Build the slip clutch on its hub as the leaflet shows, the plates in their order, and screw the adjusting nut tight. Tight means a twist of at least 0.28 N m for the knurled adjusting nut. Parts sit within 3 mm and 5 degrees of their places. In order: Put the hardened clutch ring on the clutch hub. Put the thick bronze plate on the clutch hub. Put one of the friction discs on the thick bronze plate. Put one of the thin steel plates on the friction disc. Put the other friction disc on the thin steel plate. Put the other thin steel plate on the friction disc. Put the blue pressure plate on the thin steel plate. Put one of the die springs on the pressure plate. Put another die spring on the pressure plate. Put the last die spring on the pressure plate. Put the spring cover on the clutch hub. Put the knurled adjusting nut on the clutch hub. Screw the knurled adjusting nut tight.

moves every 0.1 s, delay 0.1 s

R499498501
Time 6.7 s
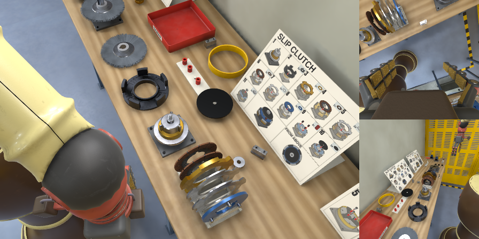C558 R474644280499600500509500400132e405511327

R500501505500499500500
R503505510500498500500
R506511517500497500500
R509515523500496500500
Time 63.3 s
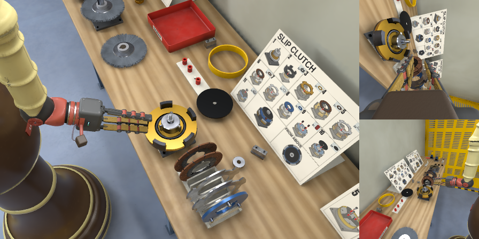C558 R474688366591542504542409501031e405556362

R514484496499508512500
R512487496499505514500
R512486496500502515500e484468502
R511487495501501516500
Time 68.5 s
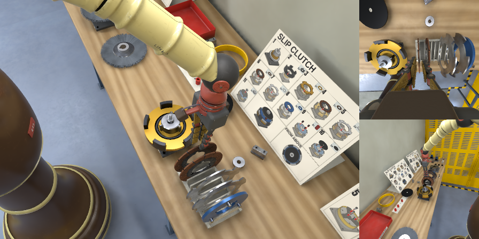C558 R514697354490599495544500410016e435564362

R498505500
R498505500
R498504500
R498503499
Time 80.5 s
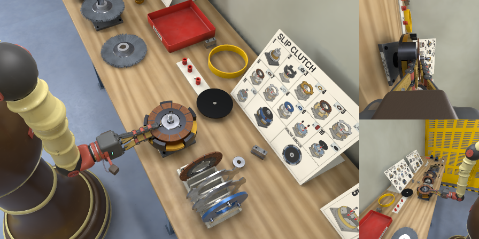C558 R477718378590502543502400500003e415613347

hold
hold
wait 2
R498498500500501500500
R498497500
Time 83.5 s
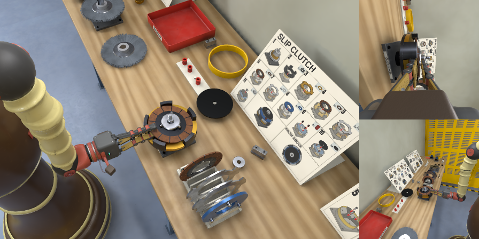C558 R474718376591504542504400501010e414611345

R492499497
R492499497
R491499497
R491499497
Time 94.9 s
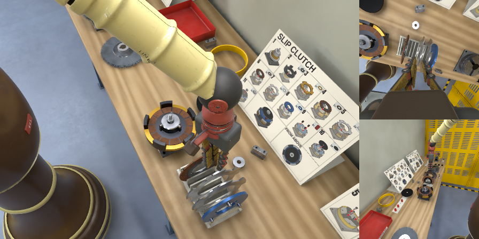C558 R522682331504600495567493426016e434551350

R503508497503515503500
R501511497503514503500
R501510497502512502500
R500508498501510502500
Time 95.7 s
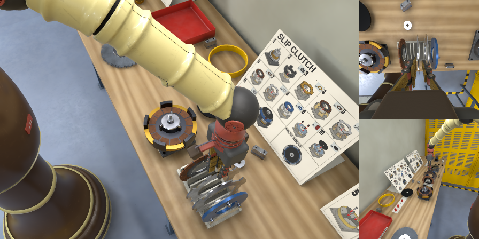C558 R524689329497600500544501410016e439560347

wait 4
R498498501
hold
hold
hold
R498499501
R498501502500500499500
R498503502
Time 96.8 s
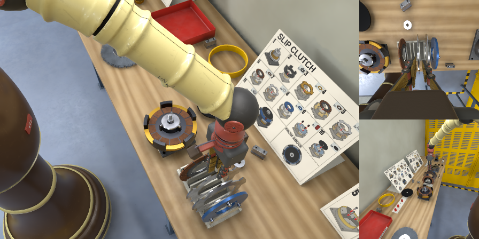C558 R524690329497600500544501410016e439560347

R498504502499500499500
R498504502
R498503502
R498503501
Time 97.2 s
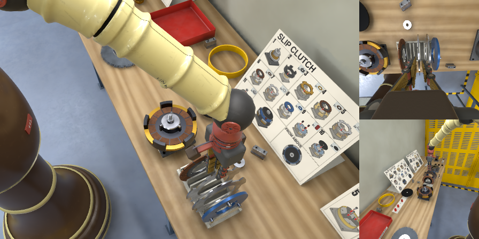C558 R523692329498600499544500410016e439561347

R498504501
R499504501
R499503501
R499503500
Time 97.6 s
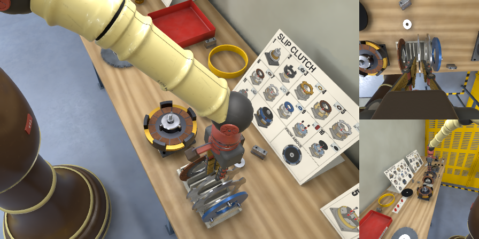C558 R523694329498600499544500410016e440562347

R498503500
R498504501
R498504501
R499504501
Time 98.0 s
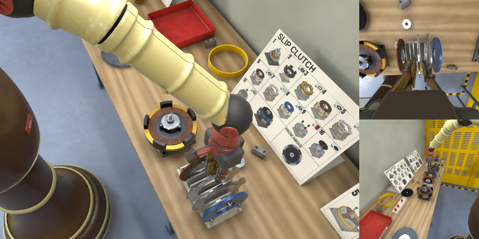C558 R523697329498600499544500410016e440564347

R499504501
R498504501
R498504501
R499504501
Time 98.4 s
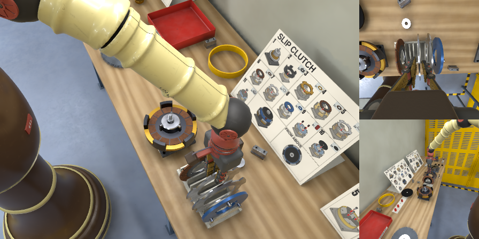C558 R523699329498600499544500410016e441565347

R499504501
R499503501
R498502500
hold
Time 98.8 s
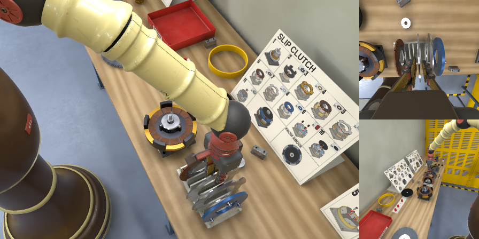C558 R523702329498600499544500410016e441567347

hold
R499498501
hold
R499498501500500499484
hold
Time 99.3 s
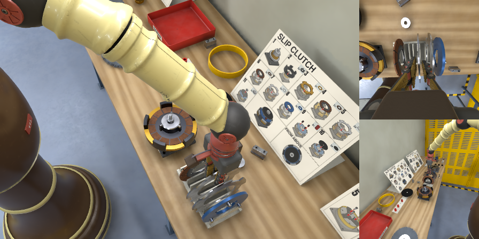C558 R523702329499600499544500410016e441567347

R498498501500500500500
hold
hold
hold
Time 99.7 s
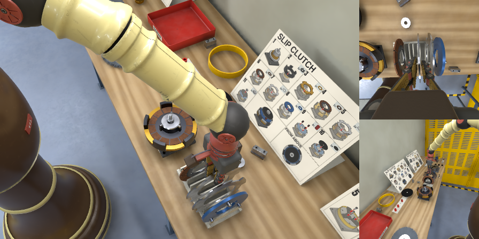C558 R523702329499600499544500410008e441567347

hold
hold
hold
hold
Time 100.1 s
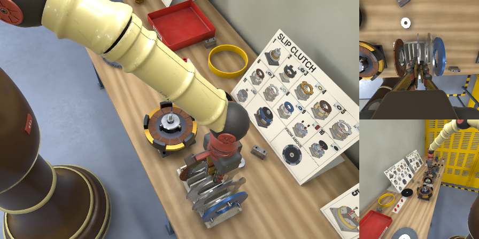C558 R523702329498600499544500410003e441567347

hold
hold
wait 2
R499492500
R499484500
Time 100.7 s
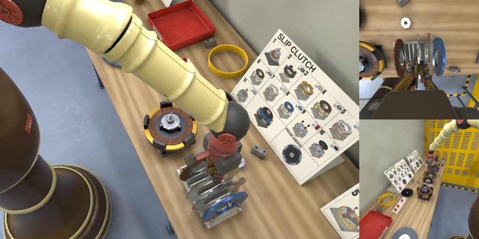C558 R523702329498600499544500410003e441567346

R500473500
R499464500
R499459501
R499457502
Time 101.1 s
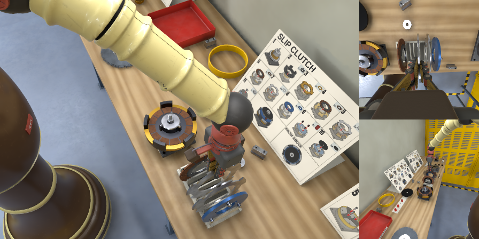C558 R523690329499600499544500410003e438559347

R499458502
R499458501
R499455500
R499452501
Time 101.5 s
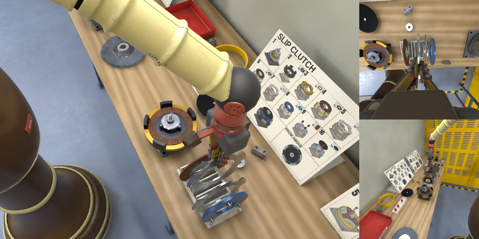C558 R523675329499600499544500410003e434551348

R499454501
R499460501500499500500
R498473501500495500500
R498483502499491499500
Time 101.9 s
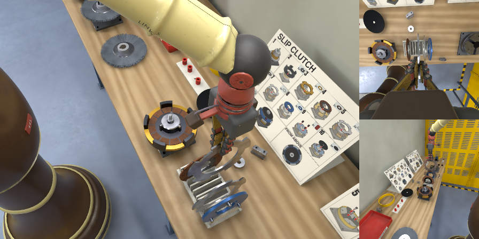C558 R523656329499600499547500411003e429542349

R497489503499488499500
R496489504499487499500
R495490505499486499500
R494490505499485499500
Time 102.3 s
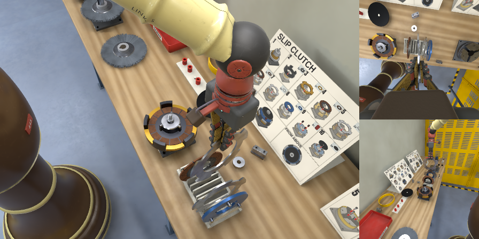C558 R522653331501600498563498422003e426538350

R493491506499486499500
R492493507499486499500
R493494508499486499500
R493495507499486498500
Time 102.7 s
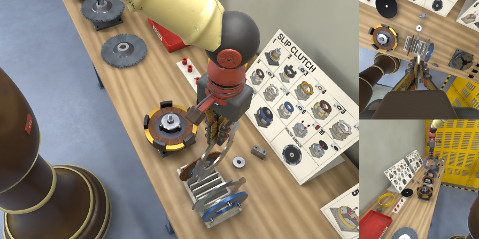C558 R520651333503600497578496437003e423534352

R492497507499486497500
R491498507498487495500
R491498508497488494500
R490498508497488493500
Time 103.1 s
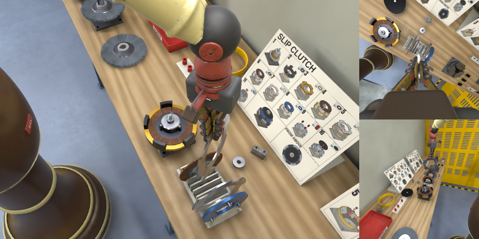C558 R517652336509599495587490452003e420531354

R489499509498488493500
R489500509498488493500
R489501509497488493500
R488502510497488493500
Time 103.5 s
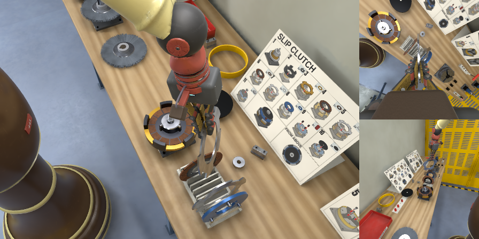C558 R513653340523597494593476471003e411524356

R487501510498489493500
R487500509498491492500
R487502508498494489500
R486505508498497487500
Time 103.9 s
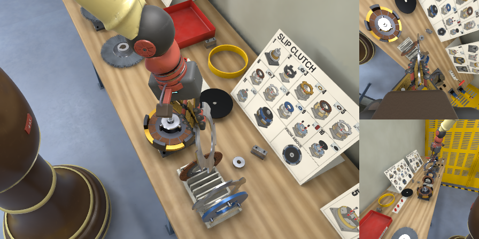C558 R509654343534594494593466484003e406521358

R485507508498499486500
R485508509498499486500
R485509509498499486500e492507504
R486509509499499486500
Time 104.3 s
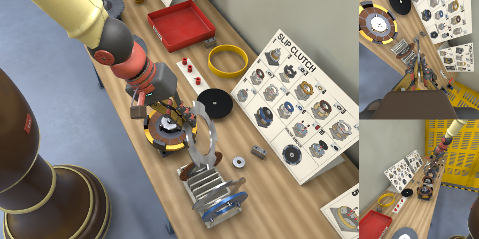C558 R502659347555583492582444488003e398520360

R486509509499498486500
R487508510499498485500
R485511510499499486500
R484513511498499486500e508521504
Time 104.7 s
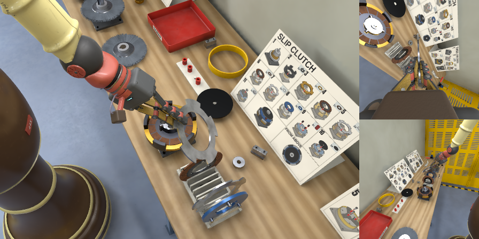C558 R497664352572569492569428491003e398524361

R485515512498498486500
R485517512499497485500
R486516511500497485500
R485519511500498486500e521539503
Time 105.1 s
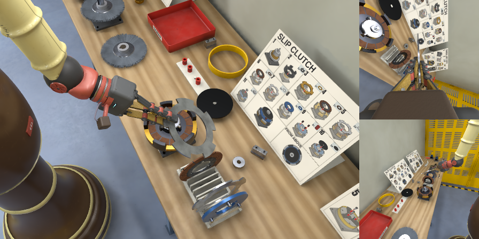C558 R491672357585552493552415495003e404535363

R487518511499497486500
R487517512500495487500
R488512512501492488500e517538493
R487514512501490490500
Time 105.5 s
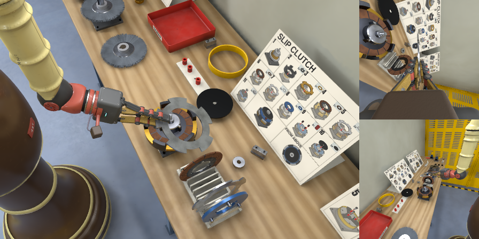C558 R486679362593537498537407498003e410548363

R487512512501489491500
R488509513502489491500
R488510513502488491500
R489511512502488490500
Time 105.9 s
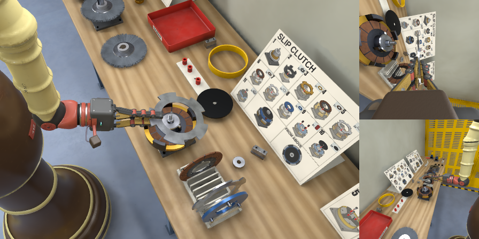C558 R481685369596523517523403501003e417565356

R490512511501489490500
R491514511501489491500
R493517511502489491500
R494521510503488492500
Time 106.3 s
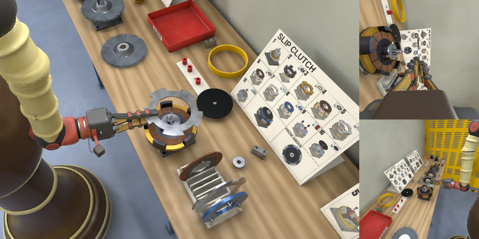C558 R478691373594512531511401502003e419577350

R495529508503488493500
R497532506502490494500
R497532503500494499500
R498527500498498503500
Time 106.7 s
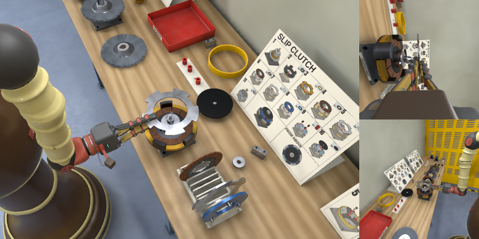C558 R476704377589501546502400500003e423597342

R499518498497500504500
R499511498498500503500
R499505499
hold
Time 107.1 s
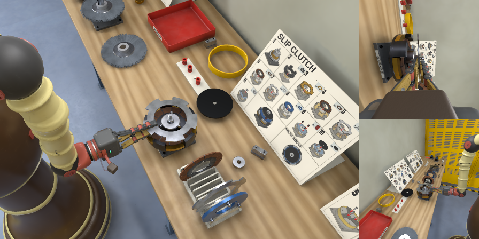C558 R476712376588508547508400503003e423602340

hold
hold
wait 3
R500498499501500498500
hold
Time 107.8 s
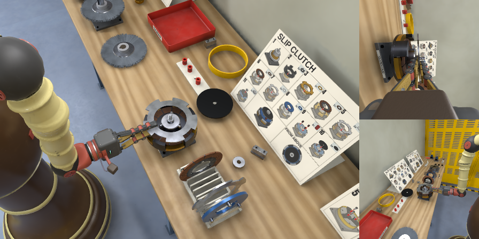C558 R476712376588508547508400503003e423603340

hold
hold
hold
R498498501
R498500501500501499500
